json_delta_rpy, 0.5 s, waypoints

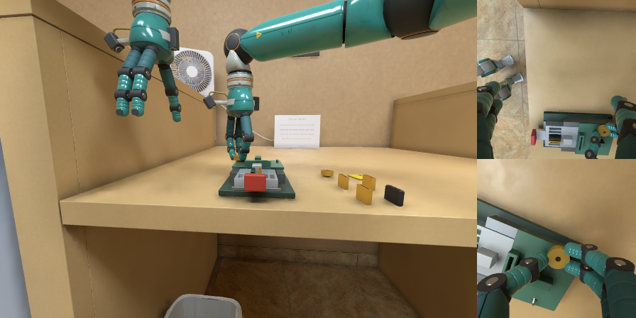R 614 -175 913, 0 0 -100, 100 3 0, 17, tips 0 -17 145, 12 17 146, -12 16 146. L 561 -4 1001, 0 0 -100, 90 -43 0, 126, tips 0 75 145, 12 -74 147, -12 -74 147. Head -18 8. Camera 183 -29 966, 94 -31 -14, -31 -95 0

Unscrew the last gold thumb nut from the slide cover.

{"right": {"position": {"x": 0.4, "y": 0.5, "z": 1.1}, "rotation": {"roll": -0.2, "pitch": 0.0, "yaw": 16.4}, "grip": 0.05, "thumb": {"thumb_x": 0.0, "thumb_y": 3.9, "thumb_z": -1.5}, "index": {"index_x": 0.0, "index_y": -3.6, "index_z": -1.0}, "middle": {"middle_x": 0.0, "middle_y": -3.1, "middle_z": -1.0}}, "left": {"position": {"x": 0.0, "y": 0.1, "z": 0.1}}}
